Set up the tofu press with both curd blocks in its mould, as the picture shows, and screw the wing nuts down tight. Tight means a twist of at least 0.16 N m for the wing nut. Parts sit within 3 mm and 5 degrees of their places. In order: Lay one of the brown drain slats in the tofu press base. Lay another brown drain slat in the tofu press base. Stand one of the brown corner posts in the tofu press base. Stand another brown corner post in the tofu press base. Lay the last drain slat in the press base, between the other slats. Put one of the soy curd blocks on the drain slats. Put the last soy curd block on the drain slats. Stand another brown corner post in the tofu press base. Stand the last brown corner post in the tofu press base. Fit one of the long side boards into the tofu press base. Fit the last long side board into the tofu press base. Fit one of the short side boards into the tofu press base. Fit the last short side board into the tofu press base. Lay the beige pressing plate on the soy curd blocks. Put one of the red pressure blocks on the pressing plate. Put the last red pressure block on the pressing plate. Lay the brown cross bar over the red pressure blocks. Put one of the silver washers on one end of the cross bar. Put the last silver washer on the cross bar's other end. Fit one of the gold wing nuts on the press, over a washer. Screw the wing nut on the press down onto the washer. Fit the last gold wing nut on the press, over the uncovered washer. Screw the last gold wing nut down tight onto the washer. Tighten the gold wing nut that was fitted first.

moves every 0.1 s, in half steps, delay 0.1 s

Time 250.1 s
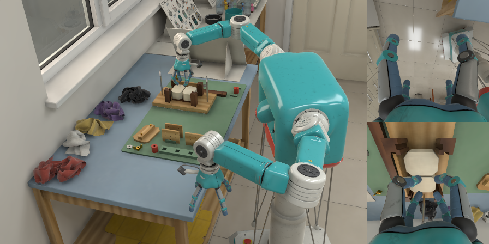C534 R481769727495600500409496458039t500474623i526500624m500526623r474500623e552712751 L505750507500600500446500584126t500573623i573500623m500427623r427500623e565701466

R494496428
R507494424500498500500
R515496426
R517498427
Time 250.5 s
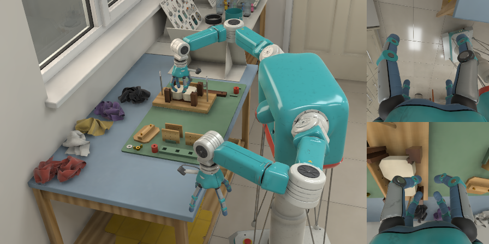C534 R482769711496600500410496457039t500474623i526500624m500526623r474500623e546714749 L505750507500600500446500584126t500573623i573500623m500427623r427500623e565701467

R516500428499500497500
R515500426
R518498425
R520496424501500498500
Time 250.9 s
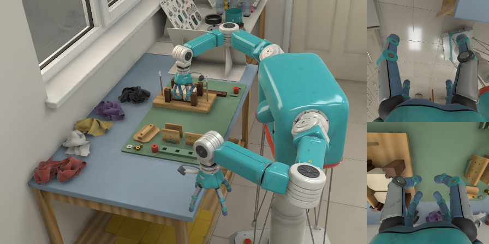C534 R485769695497600500410497457039t500474623i526500624m500526623r474500623e539717745 L505750507500600500446500584126t500573623i573500623m500427623r427500623e565701467

R521498426
R522500429
R521498431499498497500
R520496430
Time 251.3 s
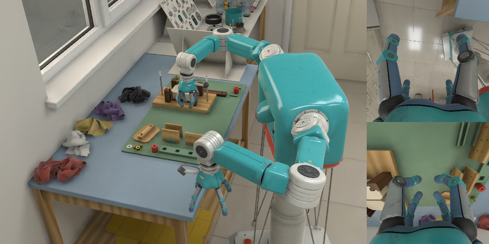C534 R489770679498600500410499457039t500474623i526500624m500526623r474500623e531720739 L505750507500600500446500584126t500573623i573500623m500427623r427500623e565701467

R518498429
R516496428
R515496426
R516498424499500497500
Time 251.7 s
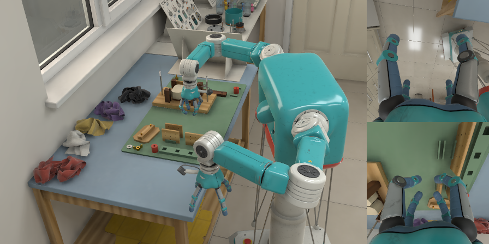C534 R493770663499600500410499457039t500474623i526500624m500526623r474500623e522723729 L505750507500600500446500584126t500573623i573500623m500427623r427500623e565701467

R519500426
R522498429
R521498433500498500500e469502447
R517500442
